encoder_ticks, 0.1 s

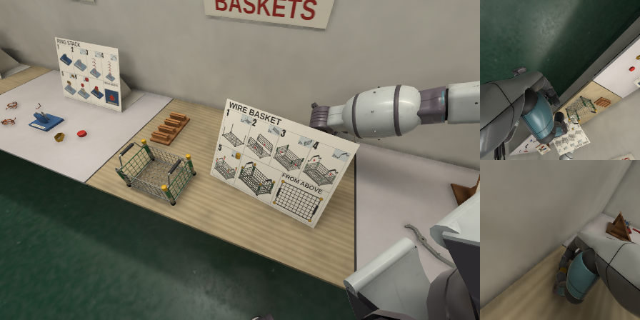R joints 104 79 -121 104 46 -89 161, 506 -695 850, 18 -22 -96, -47 -87 11, 2, tips 24 40 133, 28 71 135, 9 54 86. L joints 63 99 -62 89 154 -75 84, 522 592 1136, 33 -94 3, 5 5 100, 5, tips 24 -40 133, 27 -76 136, 9 -54 93. Torso joints 513. Base. Head -27 51. Camera 160 -35 1480, 56 -29 -77, -46 -89 0
3232,2948,671,3227,2574,1033,3883,2,24,40,133,28,71,135,9,54,86,2765,3179,1342,3055,3804,1190,3005,5,24,-40,133,27,-76,136,9,-54,93,513,0,0,2048,1739,2625

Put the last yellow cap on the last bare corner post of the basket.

3235,2951,674,3231,2573,1029,3880,0,25,43,132,28,67,133,9,54,83,2765,3180,1342,3056,3804,1190,3005,5,24,-41,133,26,-76,136,9,-54,93,513,0,0,2048,1739,2625
